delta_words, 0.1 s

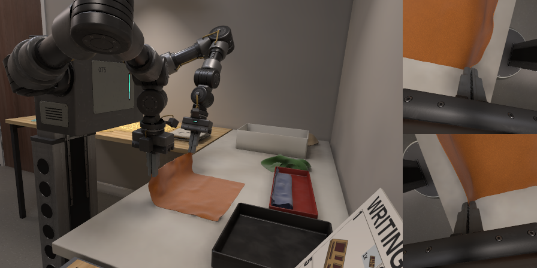R -126 283 735, 0 100 9, 92 3 -38, 2. L -21 284 988, -15 94 -29, -92 -2 38, 2. Base. Camera 1161, 1 22 98, 100 -5 0

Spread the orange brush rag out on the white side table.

R right 19 near 10 tipleft 1 close 1 L right 18 near 9 tipaway 1 tipleft 1 close 1 B500500500
